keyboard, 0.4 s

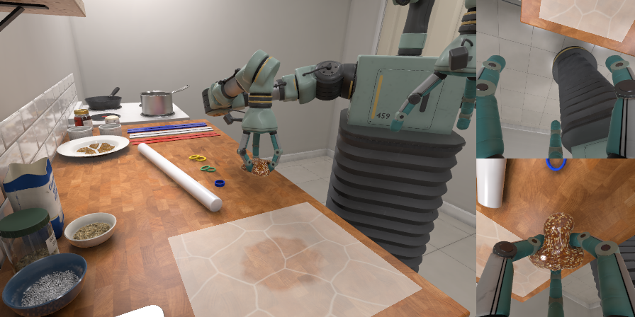R 58 277 644, 0 99 -13, 84 7 54, 38, tips 0 -23 147, 23 13 148, -26 16 148. L 367 117 441, 0 100 0, -94 0 35, 142, tips 0 82 147, 71 -41 147, -71 -41 147. Camera 361, 1 37 93, 100 -2 0

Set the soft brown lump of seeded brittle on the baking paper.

R> a3 f3 s98 i3 q2 x15 L> s1
